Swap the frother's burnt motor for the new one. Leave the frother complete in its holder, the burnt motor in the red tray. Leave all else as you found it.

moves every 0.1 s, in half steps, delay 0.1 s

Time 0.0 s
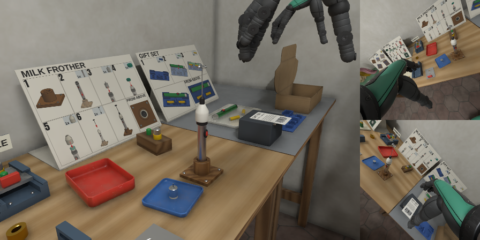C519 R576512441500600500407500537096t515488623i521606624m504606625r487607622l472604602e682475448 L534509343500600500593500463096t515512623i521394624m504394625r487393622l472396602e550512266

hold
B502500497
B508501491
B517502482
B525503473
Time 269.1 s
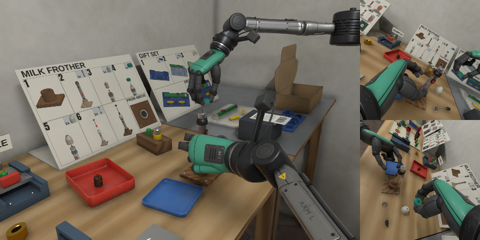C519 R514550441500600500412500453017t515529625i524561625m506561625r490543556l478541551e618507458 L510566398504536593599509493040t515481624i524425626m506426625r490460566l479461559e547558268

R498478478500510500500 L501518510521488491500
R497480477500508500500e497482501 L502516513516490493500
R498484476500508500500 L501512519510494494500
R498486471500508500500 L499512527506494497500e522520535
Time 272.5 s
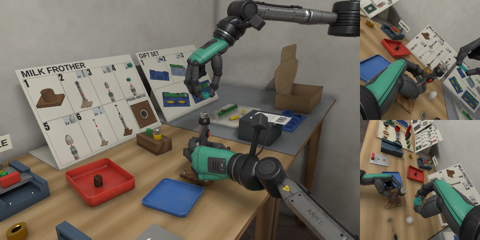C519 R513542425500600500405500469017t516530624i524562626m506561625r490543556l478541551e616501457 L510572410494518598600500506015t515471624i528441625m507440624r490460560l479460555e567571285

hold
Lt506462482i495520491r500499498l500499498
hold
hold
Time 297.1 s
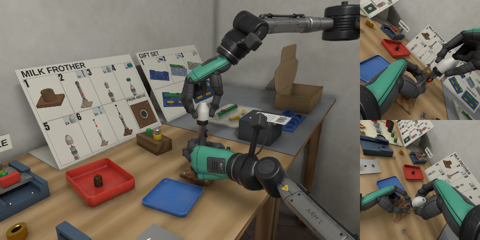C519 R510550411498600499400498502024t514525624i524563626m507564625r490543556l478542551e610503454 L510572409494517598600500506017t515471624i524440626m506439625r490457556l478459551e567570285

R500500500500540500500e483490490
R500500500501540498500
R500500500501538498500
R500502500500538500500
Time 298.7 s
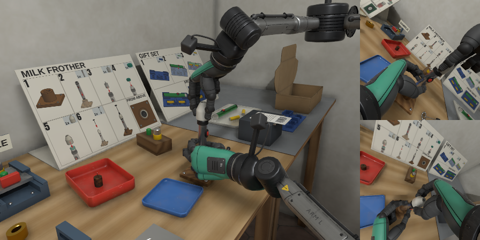C519 R510551411499600501457498590024t514525624i524563626m507564625r490543556l478542551e591502440 L510572409494517598600500506017t515471624i524440626m506439625r490457556l478459551e567571285

R500502500500538500500
R500504500501524498500t504518496i498487496m499494498
hold
hold
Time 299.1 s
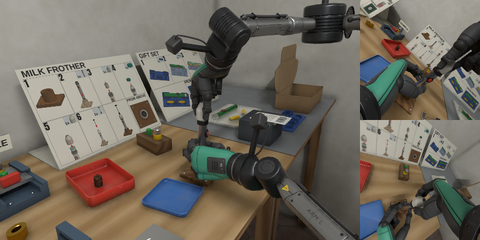C519 R510551411499600502477498597024t514525624i524563626m506564625r490543556l478542551e587503435 L510572409494517598600500506017t515471624i524440626m506439625r490457556l478459551e567570285

hold
hold
R500500500500500500500
hold
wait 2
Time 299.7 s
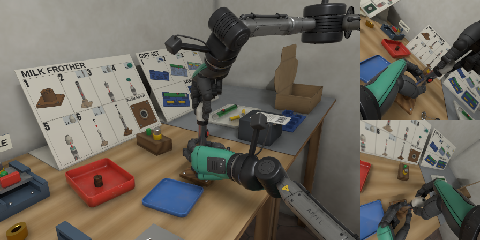C519 R510551411499600502477498597024t514524625i524563626m506564625r490543556l478542551e587503434 L510572409494517598600500506017t514471624i524440626m506439625r490457556l478459551e567570285

R500500500
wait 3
Rt504518496i498488496
Rt502508498i499494498m500498499
Rt500499500i500501500m500501500
hold
Rt500499500i500502500m500502500
Rt500498500i500502500m500502500
Rt500497500i500503500m500504500
Rt501493500i500510500m500508500r500500503l500500502
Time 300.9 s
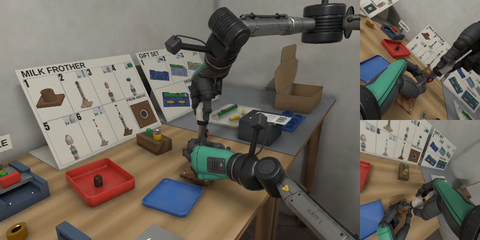C519 R510551411499600502477498597030t514521625i524566626m506567626r490543556l478542551e587503434 L510572409494517598600500506017t515471624i524440626m506439625r490457556l478459551e567570285

Rt501496500r500498506l501498505
Rt501499500i500506500r500496505l501497505
Rt500502500r500498505l501498505
Rr500501503l500500503
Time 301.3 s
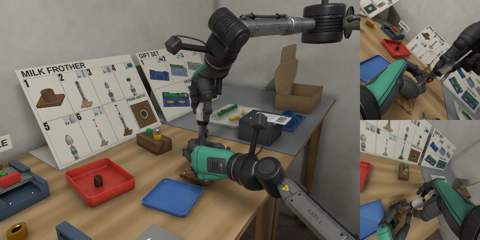C519 R510551411499600502477498597042t515517625i524575626m506574626r490541561l479540556e587503434 L510572409494517598600500506017t515471624i524440626m506439625r490457556l478459551e567570285

Rr500501503l500500502
Rr500500502l500500502
hold
Rm501500500r500499501
Rr500499501
Lt503480494m500505499
hold
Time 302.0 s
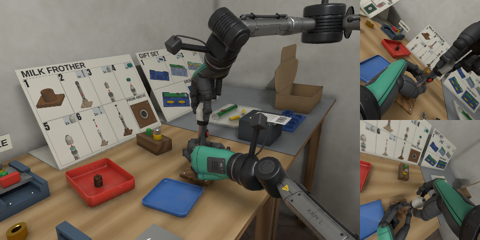C519 R510551411499600502477498597040t515519625i524575626m507574626r490540566l478539559e587503434 L510572409494517598600500506017t515471624i524440626m506439625r490457556l478459551e567570285

R502500497497500498500
R503502495494490499500
R502502497496458500500
R502500501498426499500
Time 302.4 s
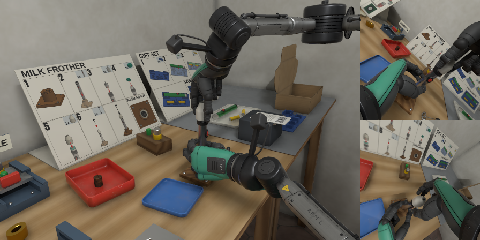C519 R510551410500600499472501596040t515519625i524575626m507574626r490540566l478539559e587503435 L509572409494517598600500506017t515471624i524440626m506439626r490457556l478459551e567570285

R502500501500408500500e560492561
R502500501499404502500
R502498501499402502500
R502498501499402502500e563502547
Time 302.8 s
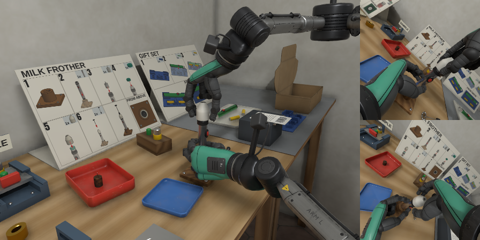C519 R511551410501600499421501561040t515519625i524575626m507574626r490540566l478539559e597502446 L510572409494517598600500506017t515471624i524440626m506439626r490457556l478459551e567570285

R500498500499404502500
R499500502497404501500
R499500502497404501500
R499500502499404502500
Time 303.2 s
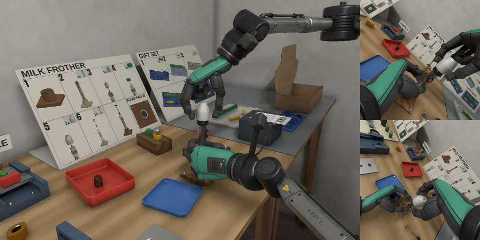C519 R511551411501600500400501499040t515519625i524575626m507574626r490540566l478539559e608503453 L510572409494518598600500506017t515471624i524440626m506439626r490457556l478459551e567570285

R500498500499404502500
R500498500497404501500
R498500499497402501500
R497500501497402501500
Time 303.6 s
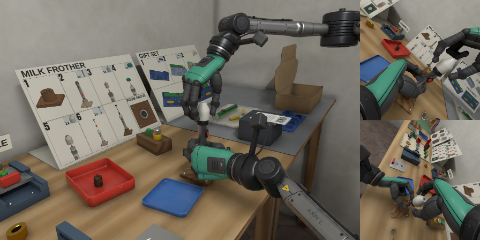C519 R511551411501600500422501437040t515519625i524575626m507574626r490540566l478539559e608507453 L510572409494518598600500506017t515471624i524440626m506439626r490457556l478459551e567570285

R498500499499404502500e432504453
R498500499499404502500
R500498500500404500500
R500498500500412500500
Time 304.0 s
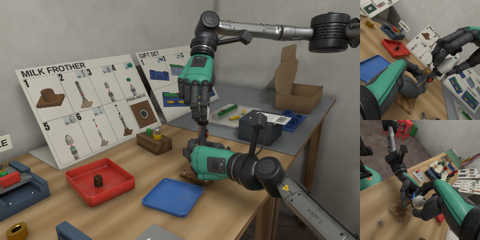C519 R510551411500600499478499402040t515519625i524575626m507574626r490540566l478539559e596509444 L510572409494518598600500506017t515471624i524440626m506439626r490457556l478459551e567570285

R501498498500444500500
hold
hold
R501500503 Lm500506498
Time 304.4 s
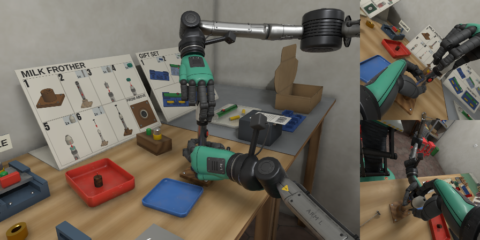C519 R510551411500600499511499401040t515519625i524575626m507574626r490540566l478539559e586507433 L509572409494517598600500506017t515471624i524440626m506439626r490457556l478459551e567570285

hold
Rt500504500i500495500m500496500
Rt500506500i500493500m500494500
Ri500493500
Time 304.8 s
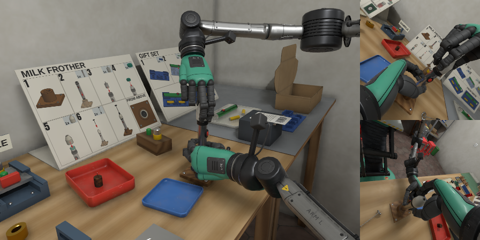C519 R510551411500600499511499401036t515521625i524572626m507572626r490540566l478539559e586507433 L510572409494517598600500506017t515471624i524440626m507439626r490457556l478459551e567570285

Rt500505500i500492500m500494500
Rt500505500i500493500m500494500
Rt500500499i500497499m500494499
Rt500507498i499496498m499498498
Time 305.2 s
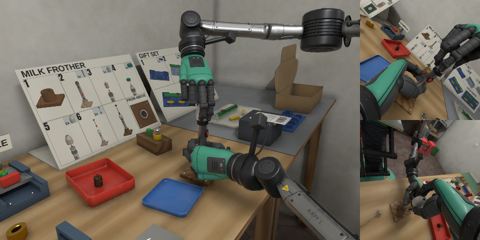C519 R510551411500600499511499401026t515524625i524565627m507566626r490540566l478539559e586507433 L510572409494517598600500506017t515471624i524440626m507439626r490457556l478459551e567570285

Rt501515496i499493497m499496497r500501498l501500498
Rt502522494i498491497m499493497r500500497
Ri498490497l501500497
Rt502519495m500492497r500500497
Rr500500497l500500498
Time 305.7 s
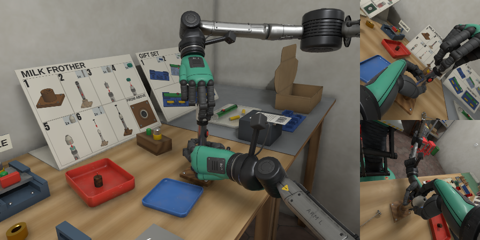C519 R510551411500600499511499401024t515526624i524565625m506566625r490540563l479540557e586507433 L509572409494517598600500506017t515471624i524440626m507439626r490457556l478459551e567570285

Rl500500498
Rr500500497l500500498
hold
Rr500501497l500501498
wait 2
Rr500501498l500501498
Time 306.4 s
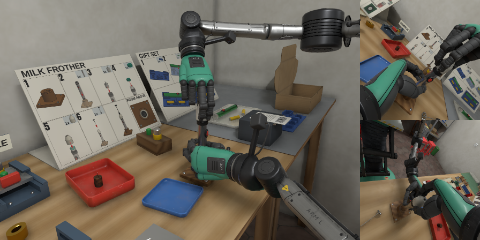C519 R510551411500600499511499401024t515526624i524564625m506566625r490541558l479541553e586507433 L509572409494517598600500506017t515471624i524440626m507439626r490457556l478459551e567570285

hold
hold
Rt501519495r499502499
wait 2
R500500500500514500500
R500500500500530500500
R500500500500540500500e538506542
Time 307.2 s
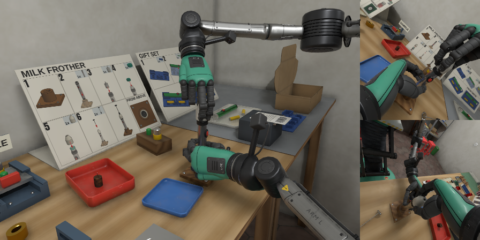C519 R510551411501600499508499400024t515526624i524564625m506566625r490543556l478541551e587508434 L509572409494517598600500506017t515471624i524440626m507439626r490457556l478459551e567570285

R500500500500542500500
R500500500500542500500
R500500500499542502500
R500500500499542502500
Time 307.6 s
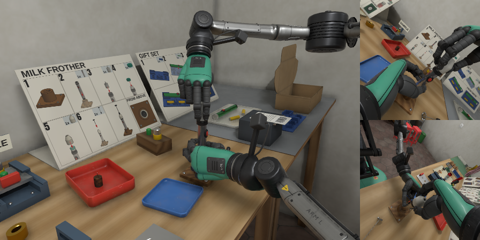C519 R510551411501600500480500402024t514526624i524564625m506566625r490543556l478541551e594509442 L509572409494517598600500506017t515471624i524439626m507439626r490457556l478459551e567570285

R502500501500540500500
R500498500500540500500
R500498500500540500500 Lt503481494m500507497
R500500500499542502500e530490524
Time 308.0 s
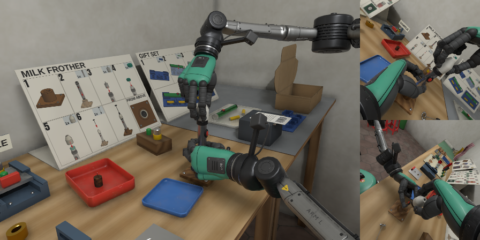C519 R511551411500600500453500412024t514526624i524564625m506566625r490543556l478541551e601510447 L510572409494517598600500506017t515471624i524439626m507439626r490457556l478459551e567570285

R501500498499542502500
R501498498500540500500
R501500498500540500500
R500500500500540500500t504519495m500491497
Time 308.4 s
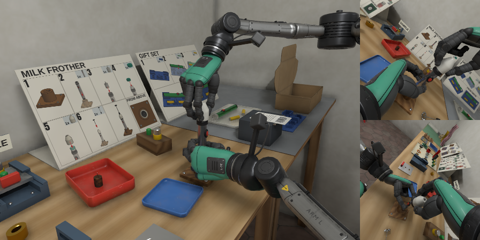C519 R511551411500600499430499429024t514526624i524564625m506566625r490543556l478541551e606508451 L510572409494517598600500506017t515471624i524439626m507439626r490457556l478459551e567570285

R502500501500542500500
R500500500500542500500
R500500500500542500500
R500500500500540500500
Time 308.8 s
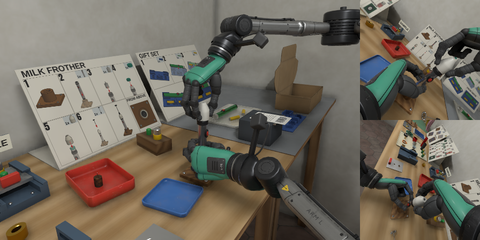C519 R511551411500600499412499452024t514526624i524564625m506566625r490543556l478541551e610506454 L510572409494517598600500506017t515471624i524440626m507439626r490457556l478459551e567570285

R502500501500540500500
R500500500500542500500e499484502
R500500500500542500500
R500500500500542500500
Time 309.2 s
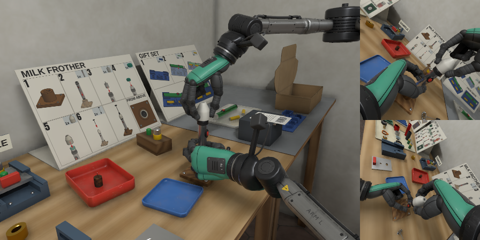C519 R511551411499600499402499479024t515526624i524564625m507566625r490543556l478541551e610504454 L510572409494517598600500506017t515471624i524440626m507439625r490457556l478459551e567570285

R500500500500540500500
R501500498500540500500
R501500498501542498500
R500500500501542498500
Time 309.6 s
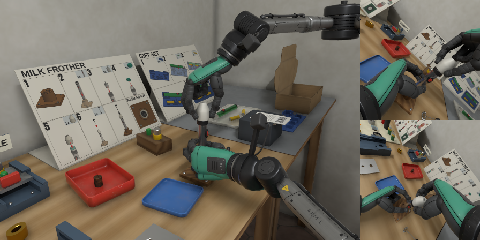C519 R510551411499600499400499507024t515526624i524564625m507566625r490543556l478541551e609502454 L510572409494518598600500506017t515471624i524440626m507439625r490457556l478459551e567571285

R500502500500542500500e478492486
R500502500500540500500
R500500500500540500500
R500502500501540498500
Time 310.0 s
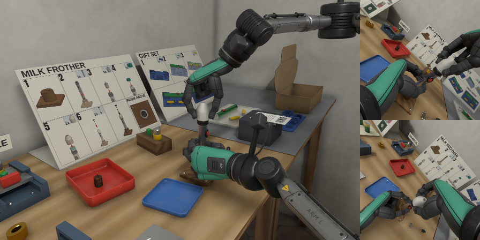C519 R510551411499600500406499535024t515526624i524564625m507566625r490543556l478541551e605501451 L510572409494517598600500506017t515471624i524440626m507439625r490457556l478459551e567570285

R500500500501542498500
R501500498501542498500
R501502498500540500500
R501502498500540500500e472496477
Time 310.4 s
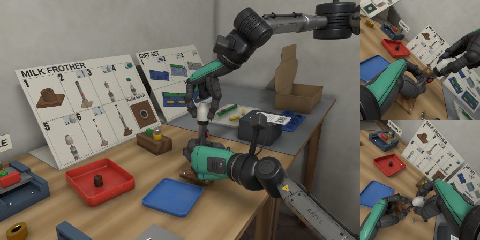C519 R510551411499600500421499561024t515526624i524564625m507566625r490543556l478541551e599501447 L510572409494517598600500506017t515471624i524440626m507439625r490457556l478459551e567570285

R502502501500540500500
R502502501501542498500
R500502500501542498500
R500502500501540498500
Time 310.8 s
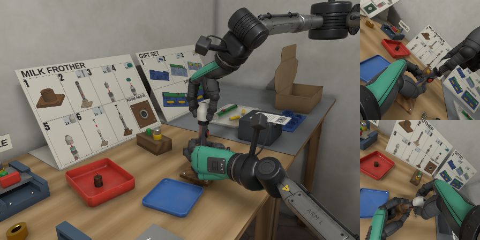C519 R510551411499600500441499581024t515526624i524564625m507566625r490543556l478541551e594501443 L510572409494517598600500506017t515472624i524440626m507439625r490457556l478459551e567570285

R500502500500540500500
R500502500500540500500 Lt504480494i497512495
R500502500500538500500e474500469
R500502500500524500500
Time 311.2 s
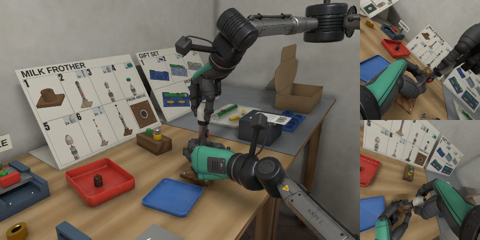C519 R510551411499600501466499594024t515526624i524564625m507566625r490543556l478541551e589503437 L510572409494517598600500506017t515472624i524440626m507439625r490457556l478459551e567570285

R500502500500510500500
hold
hold
hold
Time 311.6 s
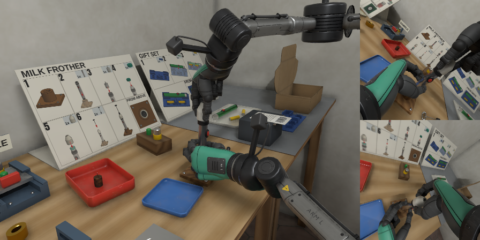C519 R510551411499600501477499597024t515526624i524564625m507566625r490543556l478541551e587502435 L510572409494517598600500506017t515472625i523440625m507439625r490457556l478459551e567570285

hold
Rt501510498i499495499m500496499
Rt500501500i500499500m500499500
Rt500499500i500501500m500501500
Rt500499500i500502500m500502500
Rt500498500i500502500m500502500
Rt500498500i500503500m500503500
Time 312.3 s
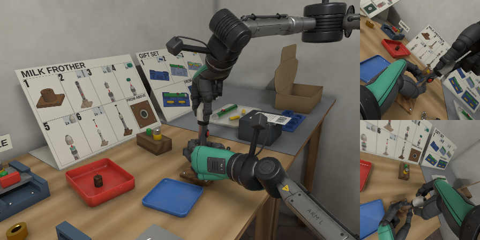C519 R510551411499600501477499597028t515524625i524566626m507568625r490543556l478541551e587502435 L510572409494517598600500506017t515472625i523440625m507439625r490457556l478459551e567570285

Rt500494500i500509500m500506500r500498504l500500502
Rt500496500r500499504l500499503
Ri500505500r500498507l501498506
hold
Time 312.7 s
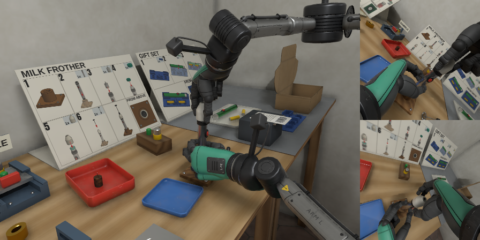C519 R510552411499600501477499597040t515519625i524575626m507574625r490542559l478541553e587502435 L509572409494517598600500506017t515472625i523440625m507439625r490457556l478459551e567570285

Rr500500504l500500503 Lt503480494i499512496m499507497
Rr500500502l500500502
Rr500500502l500500502
hold
Rr500500502
Rr500499501l501500501
